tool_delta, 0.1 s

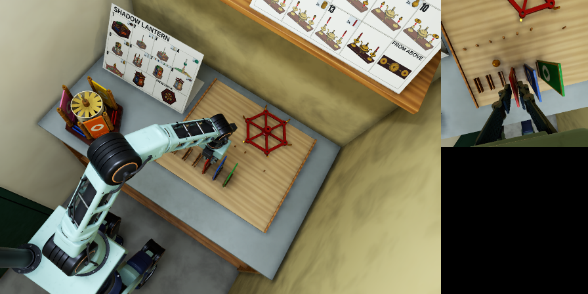R 99 1177 381, -1 100 0, 85 0 -53, 19. Base. Camera 1321, 11 93 34, 99 -12 0

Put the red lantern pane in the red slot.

R500500500500500500500 B500500500
